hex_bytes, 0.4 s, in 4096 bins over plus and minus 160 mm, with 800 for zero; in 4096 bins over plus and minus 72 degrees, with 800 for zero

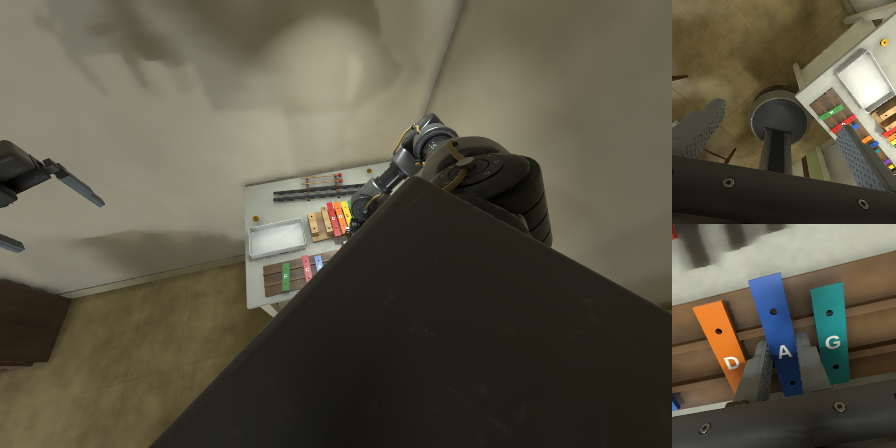R 78 794 356, 0 100 1, 97 0 24, 24. L -473 315 209, 0 100 0, 66 0 75, 110. Base. Head -49 57. Camera 819, 0 84 54, 100 0 0

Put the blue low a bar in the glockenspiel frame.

7F4800734800800800FFF800800800800800800000800800800800800
